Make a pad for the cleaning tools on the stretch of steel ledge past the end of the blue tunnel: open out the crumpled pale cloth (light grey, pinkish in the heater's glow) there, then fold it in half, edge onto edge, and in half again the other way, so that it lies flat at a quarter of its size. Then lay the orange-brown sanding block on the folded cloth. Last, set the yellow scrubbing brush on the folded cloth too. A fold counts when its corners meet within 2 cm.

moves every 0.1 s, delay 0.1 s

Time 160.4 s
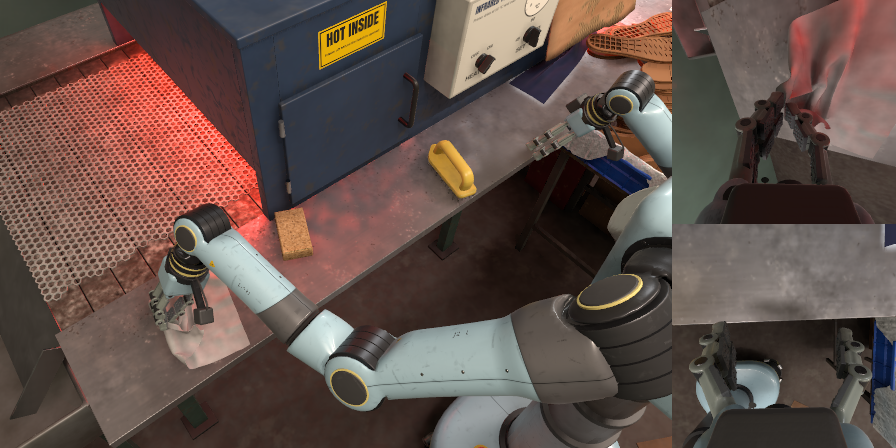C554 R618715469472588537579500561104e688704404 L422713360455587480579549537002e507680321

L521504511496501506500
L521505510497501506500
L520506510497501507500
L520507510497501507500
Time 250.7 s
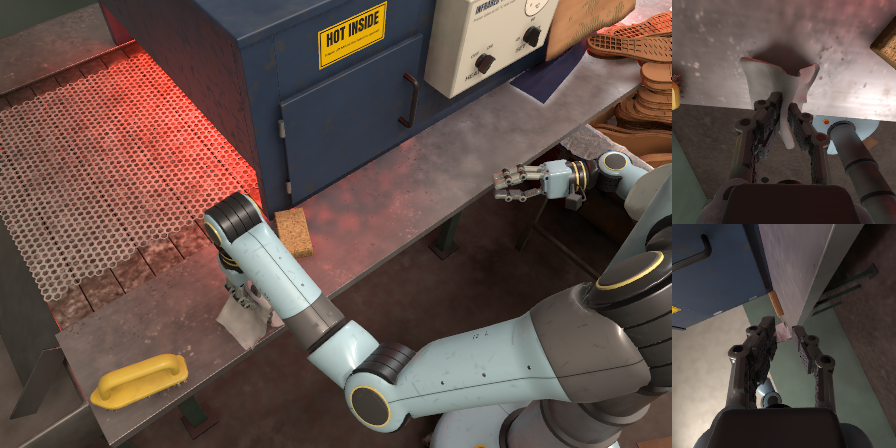C554 R583719437403523501521593472020e689694375 L459710369498600501575501566003e514674313

L496482504501492501500
L494488507501487502500
L493493508501484502500
L492496509501482501500
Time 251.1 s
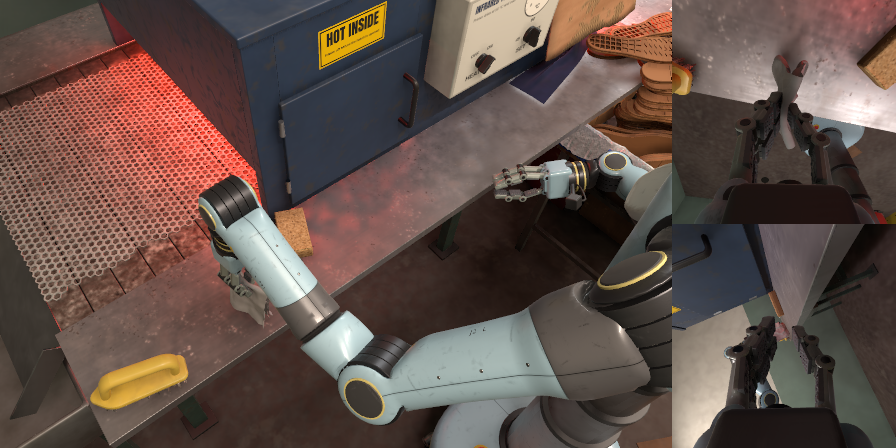C554 R583719437403523501521593472020e689694375 L456703371496600502565501576003e511671314

L492496508501482502500
L492496509501482502500
L492496509501482502500
L492496509501482502500
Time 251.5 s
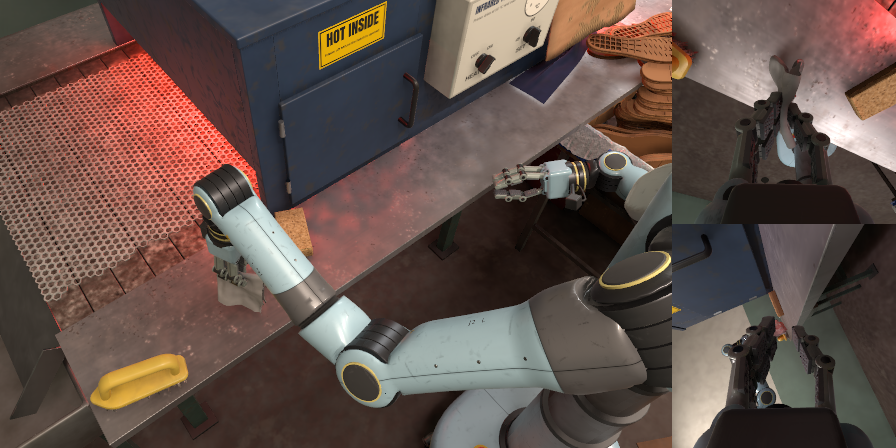C554 R583719437403523501521593472020e689694375 L453701375493600502541501591003e511670319

L492496508501482502500
L492497509501482502500
L492498509502482501500
L491499509502482500500
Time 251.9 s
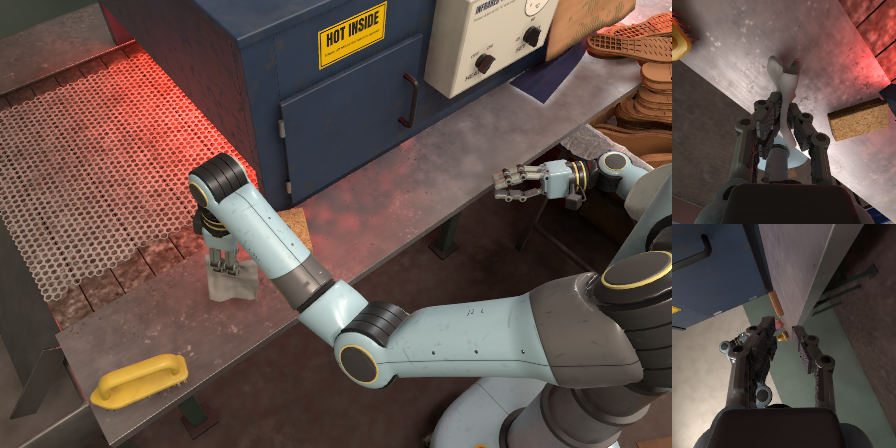C554 R583719437403523501521593472020e689694375 L449700379491600501515500599003e510668325

L491500510502482499500
L491500510503482499500
L491500510503482499500
L491500510503482499500
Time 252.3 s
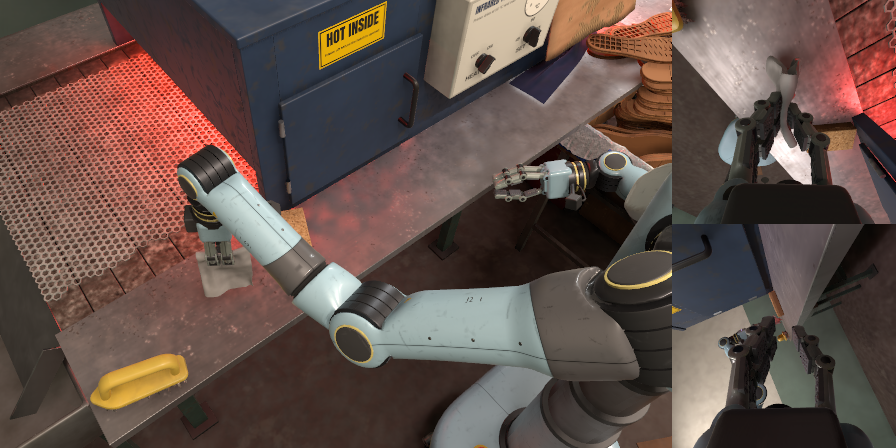C554 R583719437403523501521593472020e689694375 L445700383492600503488496599003e508664331

L491500510503482499500
L491501510503482499500
L491501510503483498500
L491500509503483498500
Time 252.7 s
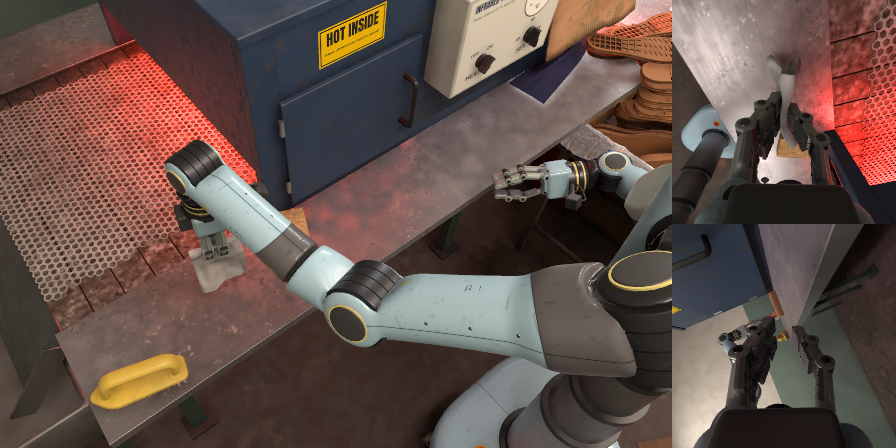C554 R583719437403523501521593472020e689694375 L441701388494600505461493592003e507659336

L492500509503484499500
L494500506502489500500
L496499504501493500500
hold
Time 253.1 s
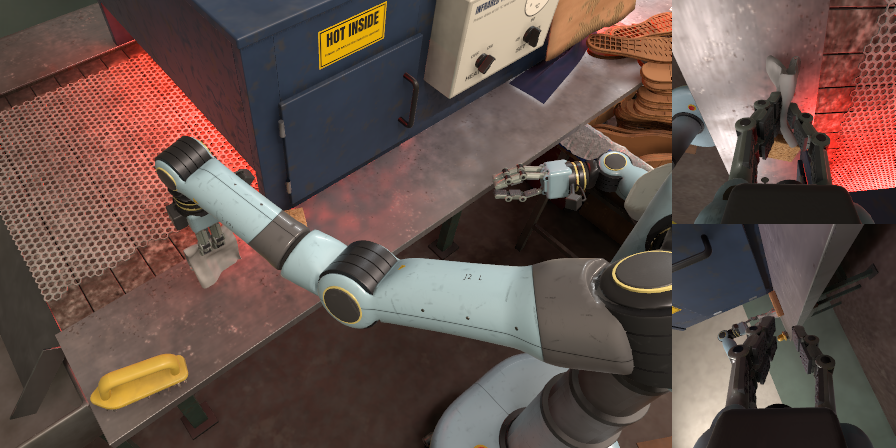C554 R583719437403523501521593472020e689694375 L438701391495600507443492582003e505653340

hold
hold
hold
hold
hold
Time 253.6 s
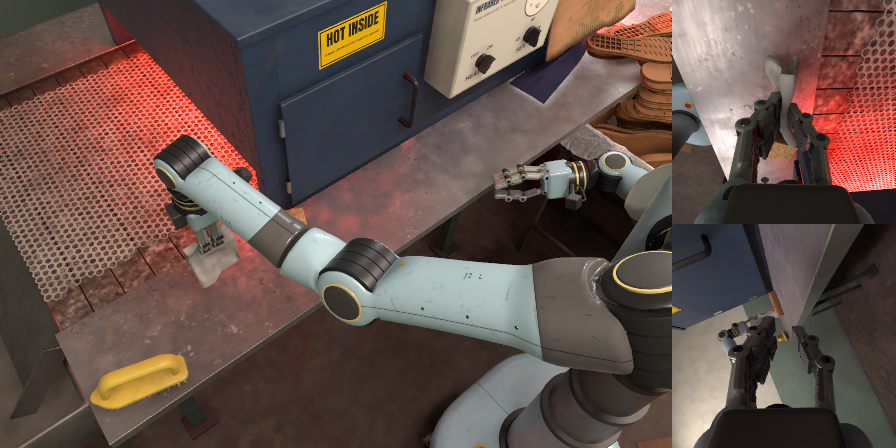C554 R583719437403523501521593472020e689694375 L438701391495600507442491581003e505652340

L501503498501500501500
L503506496502500502500
L506510492504500503500
L508513489506500504500
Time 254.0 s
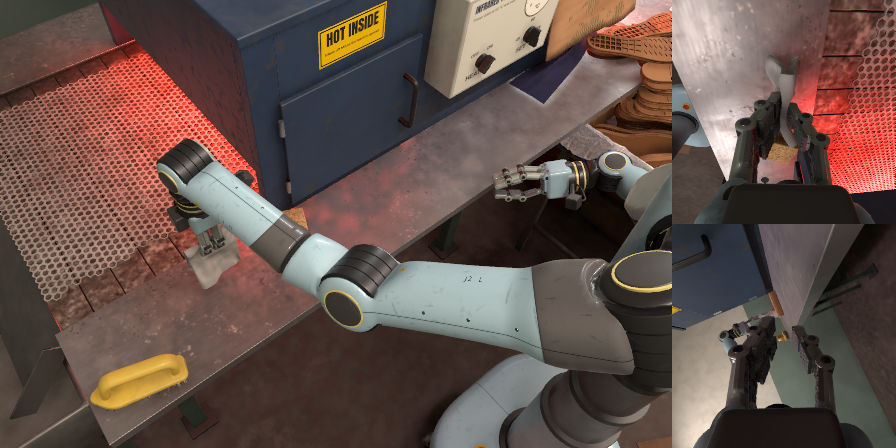C554 R583719437403523501521593472020e689694375 L438702391493599508442489581003e505655338

L510516486508500505500
L511517484509500506500
L513517483509500507500
L514517483509500507500
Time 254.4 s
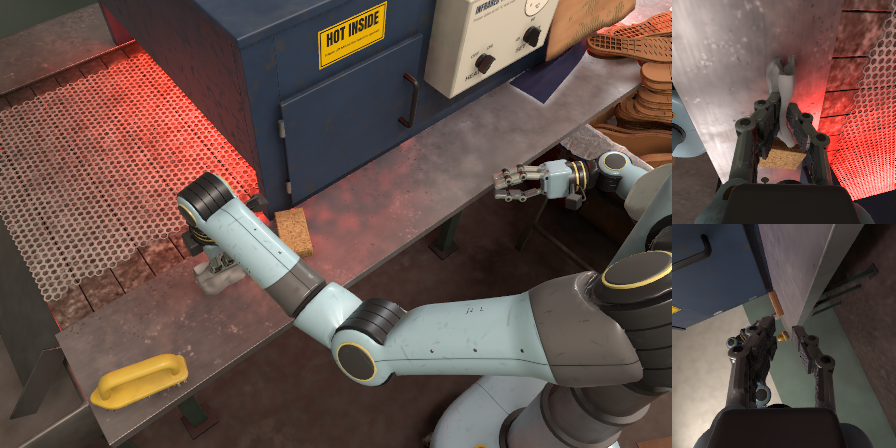C554 R583719437403523501521593472020e689694375 L442709385486597519443476579003e510668323

L514517482509500506500
L514516482510501506500
L513515483510501506500
L513514483509500506500
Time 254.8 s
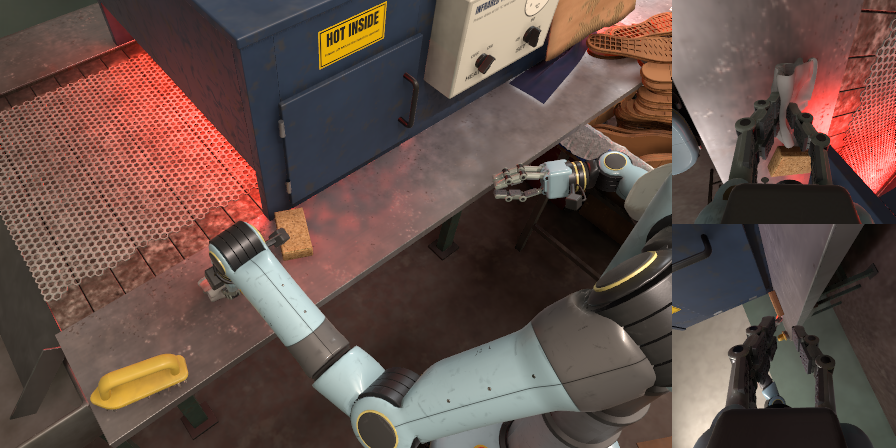C554 R583719437403523501521593472020e689694375 L448716377476592532447460575003e516676302

L512512484508500506500
L512510485508500506500
L510509487508500505500
L509508488507501504500
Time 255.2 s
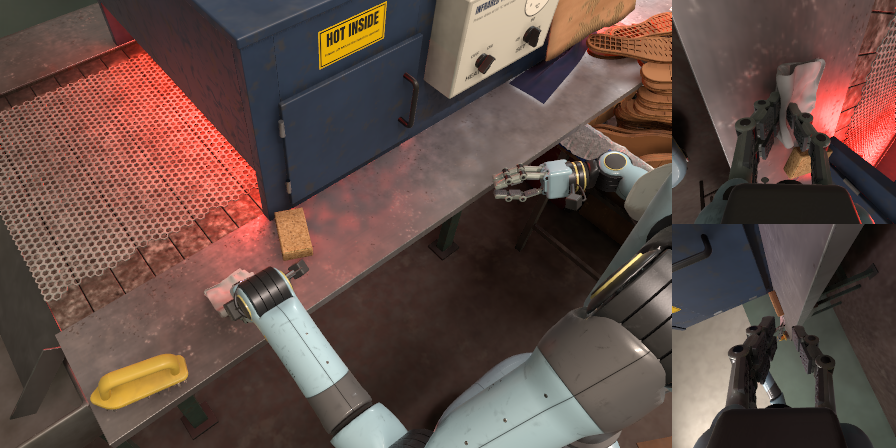C554 R583719437403523501521593472020e689694375 L454722370468584543451446569003e522677283

L507505491505501503500
L505503494503500502500
hold
L501501499
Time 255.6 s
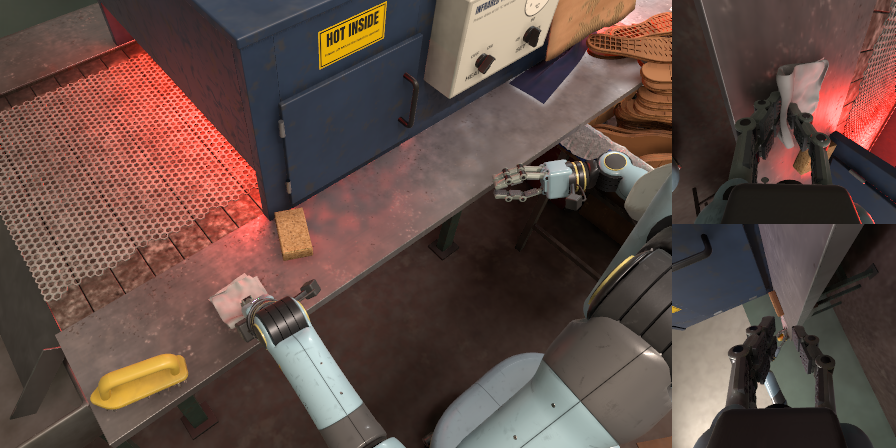C554 R583718437403523501521593472020e689694375 L457724366464579550454439564003e524675274

hold
hold
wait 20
L499495501498500499500
L497490502495500497500
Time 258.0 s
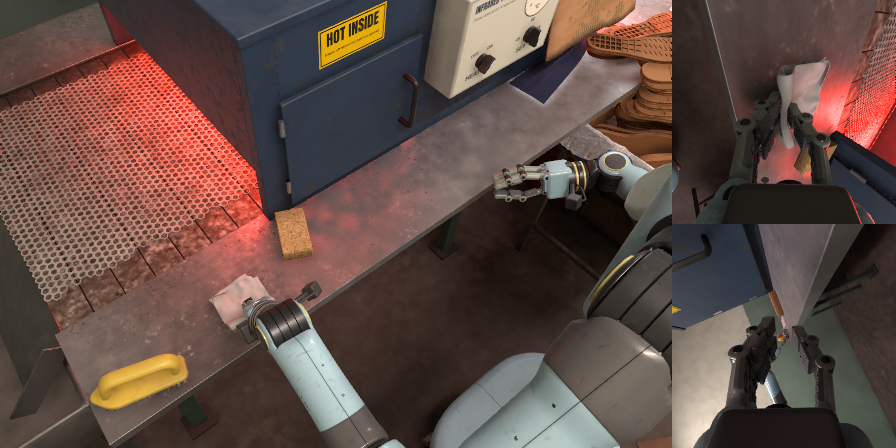C554 R583719437403523501521593472020e689694375 L457725366464579549454439564003e525675273

L494483504491500494500
L493478504488500491500
L494473502486500489500
L496470498485500489500
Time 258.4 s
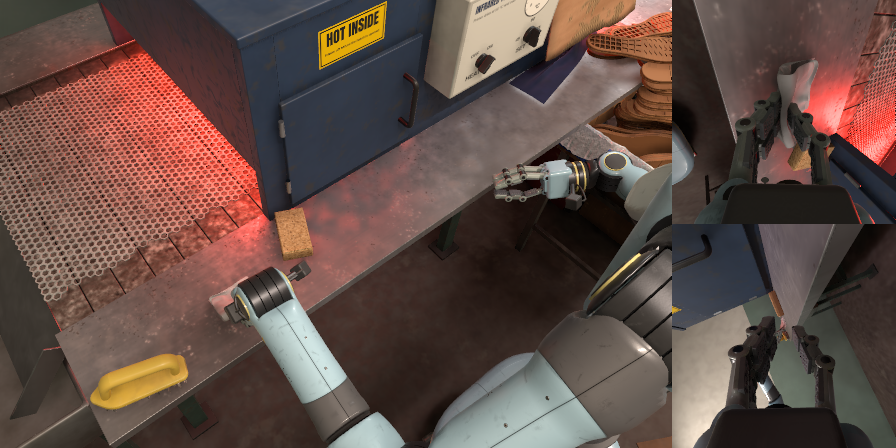C554 R583719437403523501521593472020e689694375 L454717367473589538448454572003e519674281

L500469490486500490500
L503470483487500490500
L507476476487499490500
L510483472487499491500
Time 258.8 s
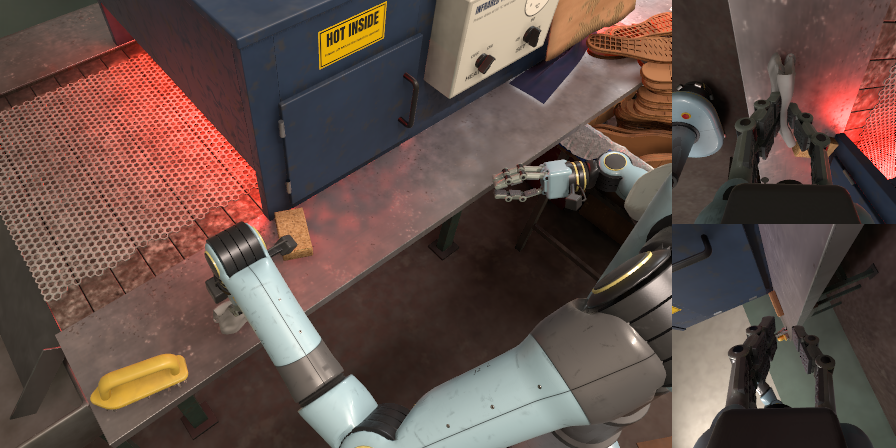C554 R583719437403523501521593472020e689694375 L455704362487597519443477579003e511670291

L514492470487500491500
L515501470488500491500
L513511475489500492500
L510518482489500492500
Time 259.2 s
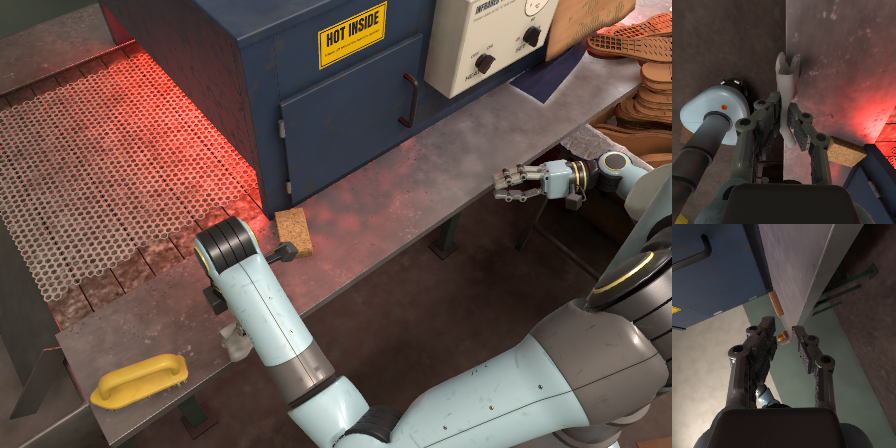C554 R583719437403523501521593472020e689694375 L460702350499600501441499581003e508666289

L507524490490500492500
L503525497492500494500
L499524502494500498500
L496520506495500501500
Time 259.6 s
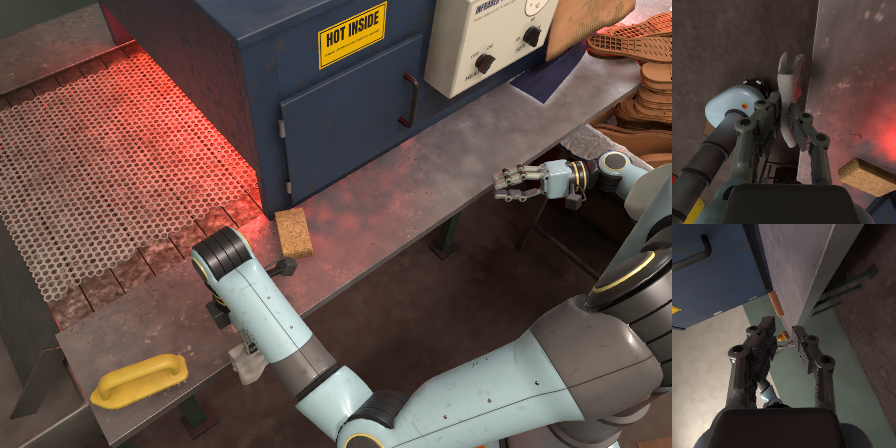C554 R583719437403523501521593472020e689694375 L462712346509599488442515580003e511670295

L492513511495500498500
L488507515496500495500
L487503518497500496500
L486501519
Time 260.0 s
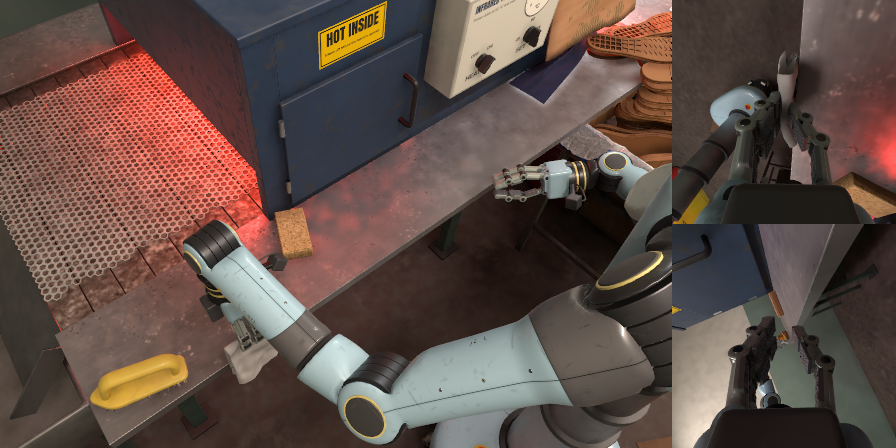C554 R583719437403523501522593472020e689694375 L458717351513597482443522579003e511672308

L486500519501500502500
L486500519503500503500
L485500518505500504500
L486500519506500505500
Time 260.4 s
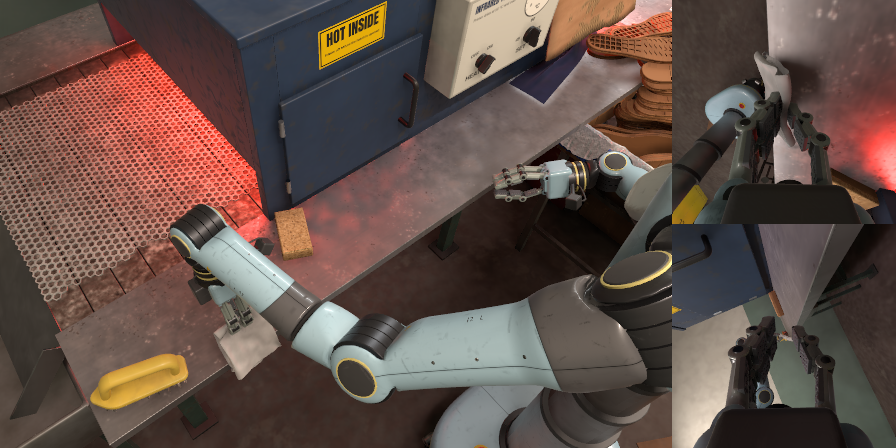C554 R583719437403523501521593472020e689694375 L452717360512598484443520579003e509668320

L487501518506500505500
L487502518506501505500
L488504517507501506500
L489504515507500506500
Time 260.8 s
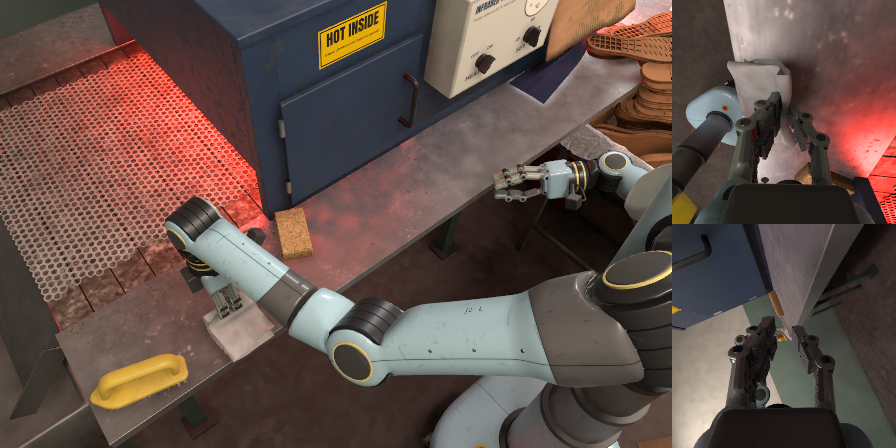C554 R583719437403523501521593472020e689694375 L446718368505600493442509581003e508665325

L493504511505500504500
L496502508504500503500
L498501504
hold
